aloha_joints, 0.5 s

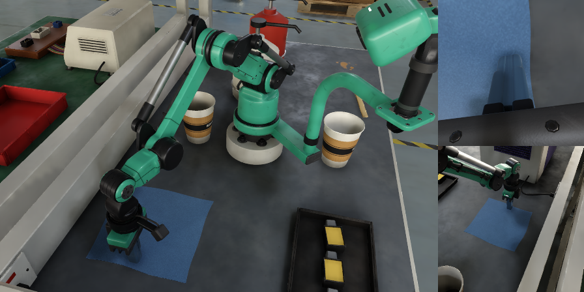R joints -24 54 130 0 90 68, 380 167 16, 0 0 -100, 70 71 0, 0. Camera 442 575 587, -39 -67 -63, -86 50 1
[-0.413, 0.935, 2.265, 0.001, 1.572, 1.189, 0.00]

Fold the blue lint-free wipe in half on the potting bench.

[-0.358, 0.604, 2.274, 0.001, 1.571, 1.134, 0.61]
